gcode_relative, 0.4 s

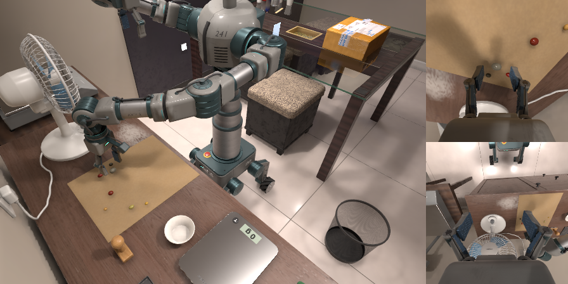R 361 -128 340, 0 0 -100, 0 100 0, 96. L 650 83 45, 0 0 -100, 95 32 0, 53. Base. Camera 785 730 698, -49 -53 -70, -73 68 -1

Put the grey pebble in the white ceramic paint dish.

T2 G91 G1 X-0.1 Y-0.4 Z-19.4 A0.0 B-0.2 C-0.5 S52.9
